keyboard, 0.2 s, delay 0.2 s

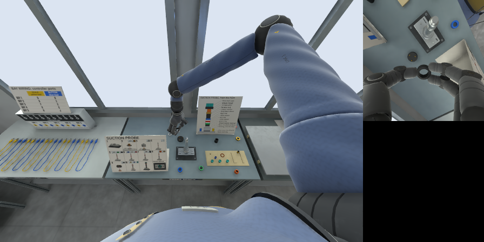R -31 722 549, -1 100 1, -65 0 -76, 21, tips 0 -24 158, 15 19 160, -15 20 160. Base. Head -9 48. Camera 948, 0 75 66, 100 0 0

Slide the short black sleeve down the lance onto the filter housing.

> d22 r22 s22 q13 x15
